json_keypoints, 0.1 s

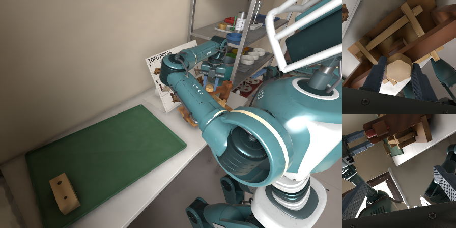R 307 -316 976, 15 94 -32, -20 -29 -94, 110. L 425 -100 986, 0 0 -100, -83 -55 0, 40. Base. Camera -54 525 1448, 59 -48 -64, -61 -79 3
{"right": {"points": [288.9, -428.2, 1013.8, 319.7, -297.3, 1036.8, 294.1, -334.4, 914.9]}, "left": {"points": [425.3, -100.0, 1105.8, 399.8, -116.8, 985.9, 450.2, -83.4, 985.8]}, "base": [0.0, 0.0, 0.000]}

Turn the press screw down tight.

{"right": {"points": [288.8, -428.2, 1013.9, 319.6, -297.2, 1036.7, 293.9, -334.4, 914.8]}, "left": {"points": [425.2, -99.8, 1106.8, 391.8, -121.8, 986.9, 458.3, -78.4, 986.7]}, "base": [-0.2, 0.1, 0.000]}
